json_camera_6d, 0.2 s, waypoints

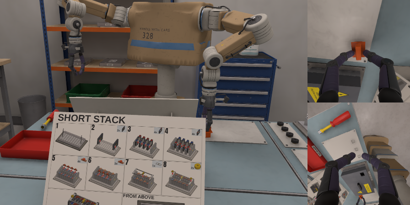R -381 -151 1414, 0 95 32, 46 -28 84, 15, tips 0 -16 146, 0 15 146. L 229 104 1226, -1 95 32, 7 32 -94, 21, tips 0 19 146, 0 -19 146. Base. Camera 537, 1 -95 -32
{"right": {"position": [-0.381, -0.151, 1.414], "rotation": [-0.887, -0.150, 0.437, 0.462, -0.283, 0.840], "gripper": 0.015, "thumb": [0.000, -0.016, 0.146], "index": [0.000, 0.015, 0.146]}, "left": {"position": [0.229, 0.104, 1.226], "rotation": [0.998, -0.010, 0.067, 0.066, 0.323, -0.944], "gripper": 0.021, "thumb": [0.000, 0.019, 0.146], "index": [0.000, -0.019, 0.146]}, "base": [0.000, 0.000, 0.000]}

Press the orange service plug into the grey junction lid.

{"right": {"position": [-0.381, -0.151, 1.415], "rotation": [-0.887, -0.149, 0.437, 0.462, -0.283, 0.840], "gripper": 0.015, "thumb": [0.000, -0.016, 0.146], "index": [0.000, 0.015, 0.146]}, "left": {"position": [0.230, 0.104, 1.227], "rotation": [0.998, -0.008, 0.067, 0.066, 0.322, -0.945], "gripper": 0.021, "thumb": [0.000, 0.019, 0.146], "index": [0.000, -0.018, 0.146]}, "base": [0.000, 0.000, 0.000]}
